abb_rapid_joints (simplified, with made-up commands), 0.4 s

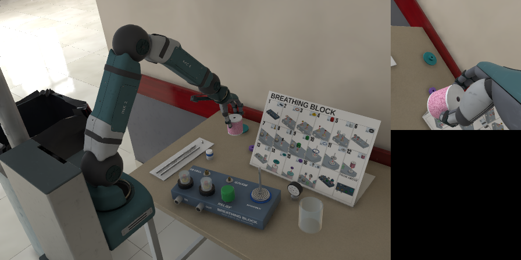R joints 2 26 111 4 -16, 626 -11 205, 4 -17 -99, 98 19 1, 50, tips 14 12 124, 21 77 125, 4 78 125. Torso joints 693. Base. Camera -354 -816 996, 58 61 -54, 66 -74 -12
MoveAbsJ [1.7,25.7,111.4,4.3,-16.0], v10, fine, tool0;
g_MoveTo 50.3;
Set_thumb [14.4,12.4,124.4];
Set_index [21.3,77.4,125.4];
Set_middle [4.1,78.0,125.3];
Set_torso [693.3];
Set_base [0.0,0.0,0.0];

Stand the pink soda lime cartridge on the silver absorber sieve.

MoveAbsJ [9.5,18.0,119.3,4.2,-16.5], v300, fine, tool0;
g_MoveTo 35.4;
Set_thumb [15.1,26.5,123.0];
Set_index [20.4,69.0,124.2];
Set_middle [4.3,72.9,124.2];
